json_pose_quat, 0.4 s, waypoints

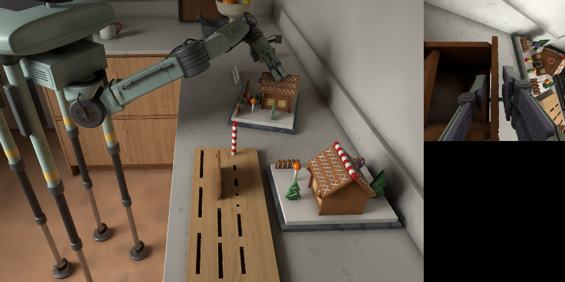R 677 483 153, 77 -33 -54, 20 -68 71, 21. Base. Camera 1064 -609 682, -43 69 -59, 85 53 0
{"arm": {"position": [0.677, 0.483, 0.153], "rotation": [0.310, 0.839, 0.256, 0.367], "gripper": 0.021}, "base": [0.000, 0.000, 0.000]}

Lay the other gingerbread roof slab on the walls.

{"arm": {"position": [0.670, 0.498, 0.181], "rotation": [0.309, 0.839, 0.264, 0.363]}}
